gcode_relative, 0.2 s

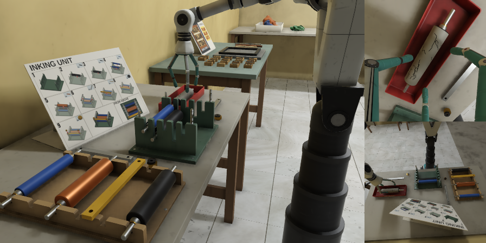R 535 -510 82, 0 0 -100, -100 8 0, 104, tips 0 -38 200, 60 34 200, -60 34 200. Camera 179 836 457, 24 -90 -37, -97 -26 0

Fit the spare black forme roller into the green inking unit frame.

G91 G1 X-1.0 Y3.2 Z5.0 A0.0 B0.0 C0.0 S104.5
